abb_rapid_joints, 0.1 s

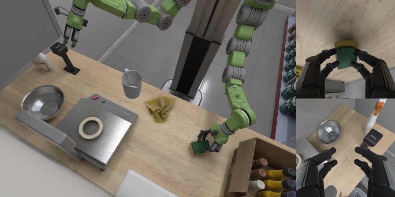R joints 34 38 71 17 143 115 -113, 624 -566 314, 45 -30 -85, -72 -68 -14, 46, tips 18 -31 146, 18 31 147, -18 31 147, -18 -31 146. L joints 13 29 28 54 161 115 -8, 692 258 58, 33 -25 -91, 76 65 9, 42, tips 19 29 147, 18 -29 147, -18 -23 147, -18 22 146. Torso joints 738. Camera 1083 86 909, -49 -21 -84, -46 89 5
T_ROB_R: MoveAbsJ [34.5,37.6,71.0,17.4,142.7,114.5,-112.9], vmax, fine, tool0;
T_ROB_R: g_MoveTo 46.2;
T_ROB_R: Set_thumb [18.4,-31.2,146.5];
T_ROB_R: Set_index [18.4,31.0,146.5];
T_ROB_R: Set_middle [-18.4,30.8,146.5];
T_ROB_R: Set_ring [-18.4,-30.9,146.4];
T_ROB_L: MoveAbsJ [13.3,29.0,27.8,53.7,160.6,115.5,-8.0], vmax, fine, tool0;
T_ROB_L: g_MoveTo 42.0;
T_ROB_L: Set_thumb [18.6,29.2,146.9];
T_ROB_L: Set_index [18.4,-28.9,147.0];
T_ROB_L: Set_middle [-18.4,-23.5,146.5];
T_ROB_L: Set_ring [-18.4,22.4,146.1];
Set_torso [738.0];

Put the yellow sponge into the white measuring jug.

T_ROB_R: MoveAbsJ [34.5,37.5,71.0,17.4,142.7,114.5,-113.0], vmax, fine, tool0;
T_ROB_R: g_MoveTo 46.4;
T_ROB_R: Set_thumb [18.4,-31.3,146.4];
T_ROB_R: Set_index [18.4,31.2,146.3];
T_ROB_R: Set_middle [-18.4,30.4,147.1];
T_ROB_R: Set_ring [-18.4,-30.2,147.2];
T_ROB_L: MoveAbsJ [10.3,26.1,32.9,57.1,155.7,122.0,-9.4], vmax, fine, tool0;
T_ROB_L: g_MoveTo 27.2;
T_ROB_L: Set_thumb [18.6,24.5,146.0];
T_ROB_L: Set_index [18.4,-24.5,146.2];
T_ROB_L: Set_middle [-18.4,-21.3,146.3];
T_ROB_L: Set_ring [-18.4,22.8,146.0];
